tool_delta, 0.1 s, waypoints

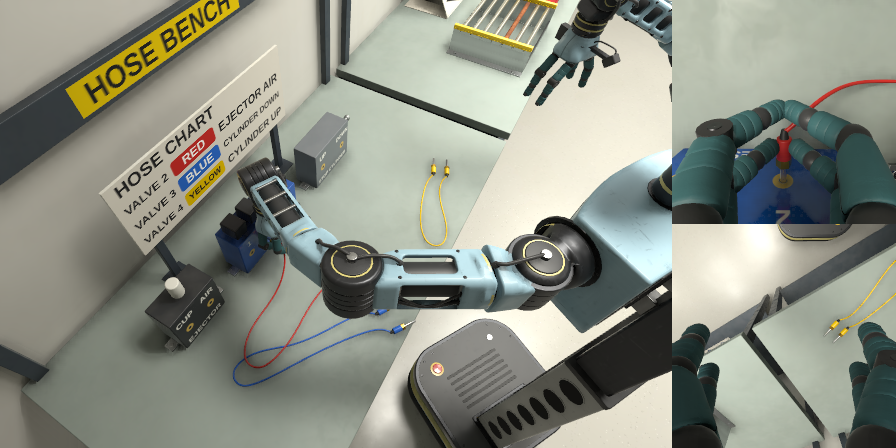R 504 598 792, 0 100 0, -87 0 -48, 112, tips 19 -66 131, 19 66 131, -19 66 131, -19 -66 131. L -118 842 518, 13 99 -8, -52 0 -86, 0, tips 19 5 129, 19 -5 130, -19 -11 130, -19 12 130. Base. Camera 913, 1 82 57, 100 -1 0

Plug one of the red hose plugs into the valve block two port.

R499499501 L494499499500497500500t500484491i500527482m500527484r500473484 B500500500
